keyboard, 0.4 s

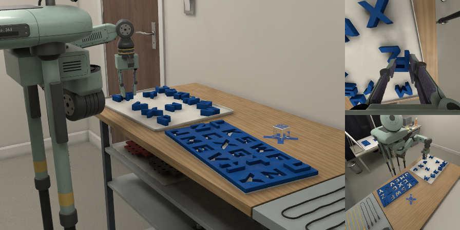R -183 438 1716, 1 100 1, -95 1 -30, 31. Base. Camera 517, -1 30 95, 100 2 0

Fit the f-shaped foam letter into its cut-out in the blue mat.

> d71 s81 i1 e12 x1
